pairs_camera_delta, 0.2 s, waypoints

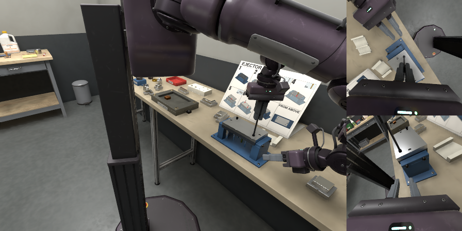R 342 148 641, -50 17 85, 86 4 50, 26. L 308 2 655, 0 87 49, -100 -4 7, 5. Base. Camera 510, 1 -87 -49

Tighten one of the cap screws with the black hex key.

R: position x=+0 y=+0 z=+0 | L: position x=+1 y=+0 z=+1 rotation rx=-0.3 ry=+8.8 rz=+5.2 grip=-1 | base forward=+0 left=+0 turn_left=+0.0
